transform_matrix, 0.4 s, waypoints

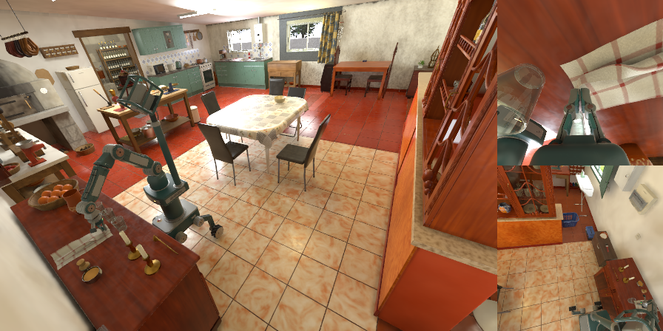R 517 184 47, -3 -5 -100, 89 -46 0, 2. Base. Camera 614 1484 1000, -64 -53 -56, -58 81 -10
matrix: 0.456 0.890 -0.031 0.517 0.888 -0.457 -0.050 0.184 -0.058 -0.004 -0.998 0.047; gripper: 0.002
base: 0.000 0.000 0.000

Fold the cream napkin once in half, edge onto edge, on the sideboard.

matrix: 0.825 0.553 -0.116 0.515 0.542 -0.832 -0.116 0.192 -0.161 0.033 -0.986 0.062; gripper: 0.000
